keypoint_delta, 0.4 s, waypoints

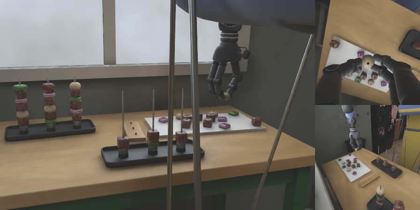R 239 261 1148, 0 100 1, -81 0 -59, 25, tips 0 -25 176, 15 25 178, -15 20 177. Camera 414, 0 26 97, 100 -2 0

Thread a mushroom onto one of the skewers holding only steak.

R432446438490500485509500510t500507497i500493498m500497499
